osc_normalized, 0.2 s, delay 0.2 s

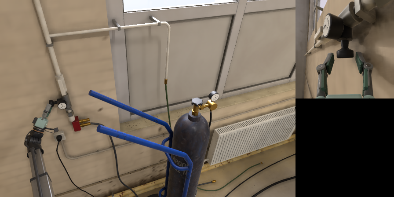R 950 32 1365, 51 -57 65, 79 0 -61, 53. Base. Camera -173 -208 2151, 76 -27 -60, -33 -94 0

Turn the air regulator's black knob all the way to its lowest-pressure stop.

[0.009, -0.013, 0.015, 0.000, 0.000, 0.000, -0.10, 0.000, 0.000, 0.000]
